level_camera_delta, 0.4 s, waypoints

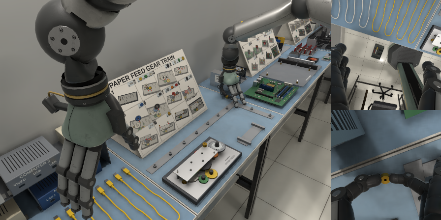R 278 620 1030, 2 100 -4, 51 -5 -86, 11, tips 0 -16 129, 23 91 139, 0 12 130, -23 85 141. L -114 306 287, 0 100 0, 49 0 87, 126, tips 0 76 145, 23 -74 147, 0 -74 147, -23 -74 147. Base. Camera 1426, -3 55 84, 100 5 0

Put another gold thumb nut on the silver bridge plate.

R500486500501500500489t500503499i500502499m500496498r500497502 L500500500
